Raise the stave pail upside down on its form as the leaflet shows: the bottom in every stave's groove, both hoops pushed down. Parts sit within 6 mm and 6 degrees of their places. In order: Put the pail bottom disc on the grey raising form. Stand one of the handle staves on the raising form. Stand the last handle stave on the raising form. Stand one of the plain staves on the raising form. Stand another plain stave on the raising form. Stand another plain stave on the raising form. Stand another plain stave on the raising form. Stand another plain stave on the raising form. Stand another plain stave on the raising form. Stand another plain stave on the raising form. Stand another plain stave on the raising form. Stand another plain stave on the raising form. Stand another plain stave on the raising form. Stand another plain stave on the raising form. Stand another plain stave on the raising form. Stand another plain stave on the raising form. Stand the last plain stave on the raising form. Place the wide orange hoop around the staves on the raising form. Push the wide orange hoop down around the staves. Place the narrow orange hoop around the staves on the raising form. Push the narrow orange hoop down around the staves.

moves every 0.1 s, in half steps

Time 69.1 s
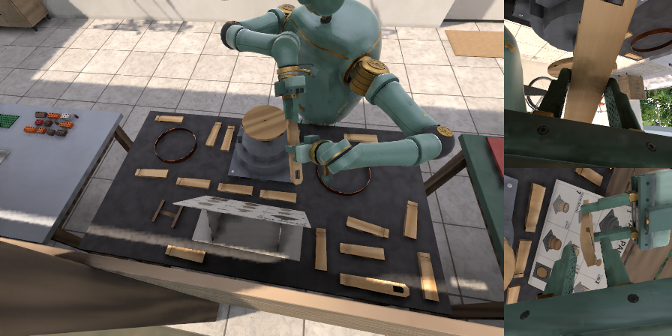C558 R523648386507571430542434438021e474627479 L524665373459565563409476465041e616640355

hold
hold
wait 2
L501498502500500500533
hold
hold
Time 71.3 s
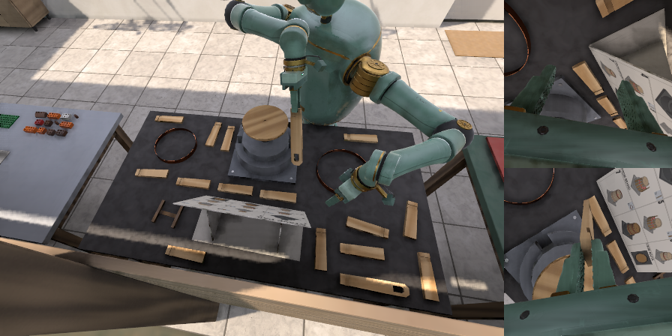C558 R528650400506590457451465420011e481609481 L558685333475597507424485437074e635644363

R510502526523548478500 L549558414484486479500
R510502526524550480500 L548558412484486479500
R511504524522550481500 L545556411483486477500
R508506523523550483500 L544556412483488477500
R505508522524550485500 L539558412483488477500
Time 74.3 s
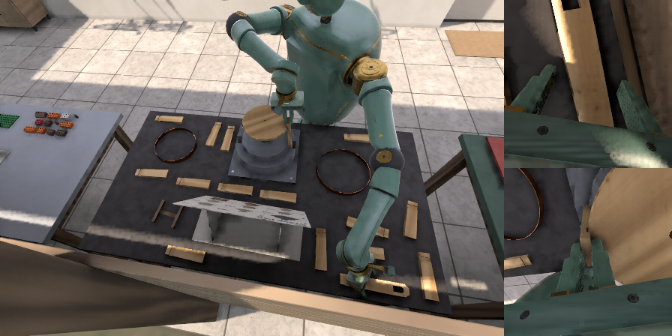C558 R525678413512599498402512517011e481618476 L585734276542586471443500418074e591658352

hold
R501500502
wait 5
R501502502
hold
L500500500
hold
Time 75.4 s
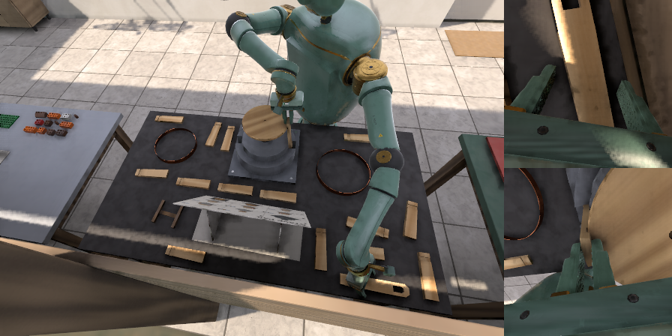C558 R524678413512599497402512517011e480618477 L585734276542586471443500418074e591658352

hold
R501502502500500500514 L500500500500500500460
R501502502500500500512 L500500500500500500460
L501500502500500500460
L503500501
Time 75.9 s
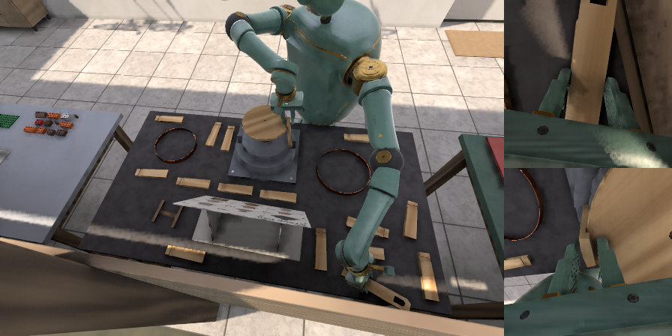C558 R524679413512599497402513517023e480618477 L585734276542586471443500418040e591658352

hold
hold
R500490500 L501492502
R498476501 L501476502
R496464500498492501507 L496456506502504505500
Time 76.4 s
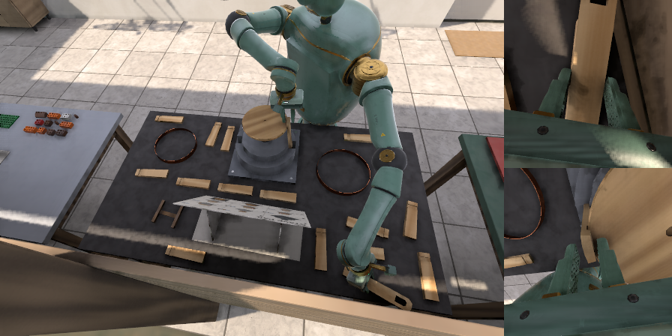C558 R524676413512599497402512516023e480617477 L585731276541586471442500418040e592656352

R492460497492476501500 L487438519507510516500
R488458492486460502500 L477430541514516526500
R483458488484452503500 L465428562519520533500
R481456482483448506500 L456432577522522534500
R480456476481446506500 L453442585522520529500
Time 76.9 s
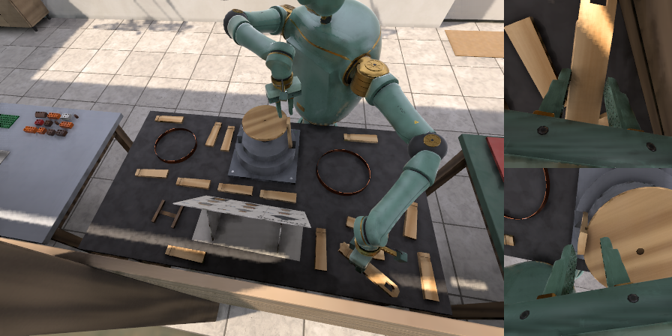C558 R520664409512599489404508474030e478617479 L576713291513597480430495428040e614645354

R479456474479446507500 L449448591521520526500
R481458473479448507500 L447452592521518521500
R485460472480448509500 L446454595520518520500
R489464470479448512500 L444458595522518519500
R493468470477450513500 L444460595521518517500
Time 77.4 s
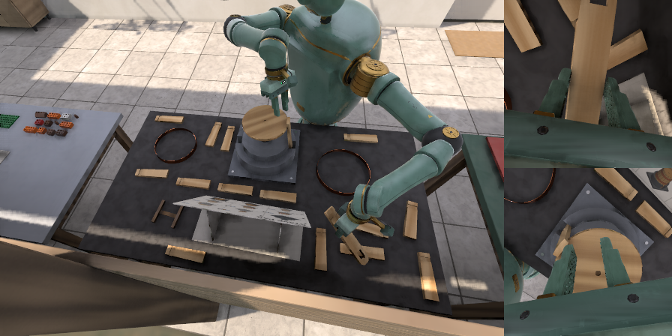C558 R515653402512596476428492431030e478621478 L561701316492600497421492440040e625644358

R498472472478450514500 L443462598520518515500
R505478473478450514500 L443464598521518512500
R511484475479450516500 L443464596521518512500
R515490476478452519500 L444464594520518511500
R518496477478452519500 L443464596522520510500
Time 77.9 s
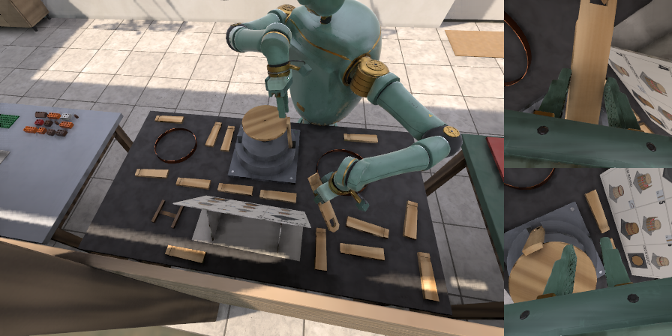C558 R517649394512592463469468410030e480626474 L546691341483597516412492452040e624643357

R523504478478452519500 L443464598522520510500
R526512479477452522500 L443464596521518508500e465486485
R525518478476454524500 L444460595522518505500e456482485
R523524478476456524500 L447458592522520505500
R518524481480464520500 L458464576518516505500
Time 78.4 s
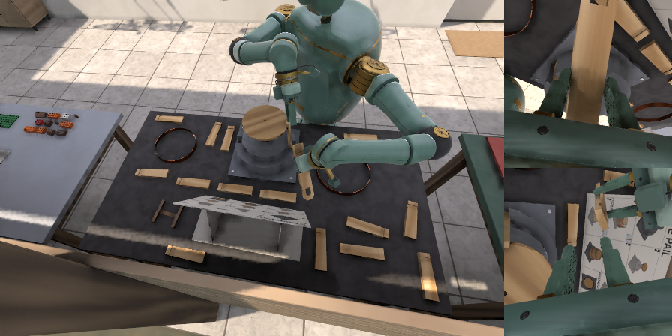C558 R523654388513585450517448416030e481638471 L532682366482591537406495467040e614640354

R510518484487476515500 L469472553510508502500
R507510490491486509500 L484482532
L493492514
R501500502 L497498503503500501500
hold
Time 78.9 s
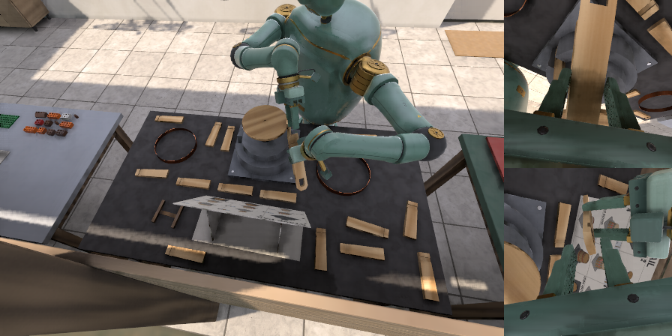C558 R524656386513583446527445421030e482643470 L528679372482589541405495469040e610639353

hold
R497510493501498497500
R495522485502496495500
R498526481503498497500
R502522484501498497500
